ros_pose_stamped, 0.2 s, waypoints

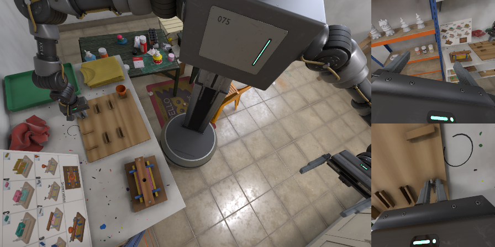R 358 -593 24, 0 0 -100, 70 -71 0, 15. L 464 328 452, 65 -71 -28, -75 -53 -39, 110. Camera 625 -62 862, -45 -1 -89, -30 94 14
right_pose: {position: {x: 0.3578, y: -0.5934, z: 0.0237}, orientation: {x: 0.925, y: 0.380, z: -0.003, w: 0.001}}
right_gripper: {position: 0.0152}
left_pose: {position: {x: 0.4635, y: 0.3285, z: 0.4521}, orientation: {x: 0.649, y: -0.468, z: 0.586, w: 0.122}}
left_gripper: {position: 0.1100}

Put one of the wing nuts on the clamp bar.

right_pose: {position: {x: 0.3573, y: -0.5931, z: 0.0266}, orientation: {x: 0.925, y: 0.380, z: -0.003, w: 0.001}}
right_gripper: {position: 0.0064}
